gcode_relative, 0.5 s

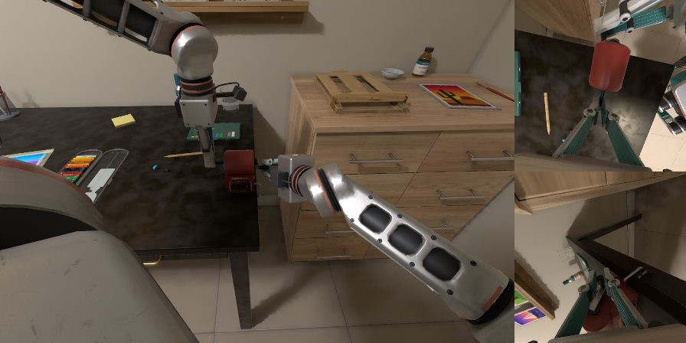R 620 364 48, 34 82 -47, -36 -35 -87, 15. L 498 457 96, 0 0 -100, -71 -70 0, 6. Camera 246 58 447, 56 51 -65, 68 -73 0

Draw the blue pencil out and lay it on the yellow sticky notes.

T1 G91 G1 X-5.9 Y-6.6 Z-1.6 A0.0 B0.0 C0.0 S11.3
T2 G91 G1 X0.0 Y0.0 Z0.0 A0.0 B0.0 C0.0 S0.1
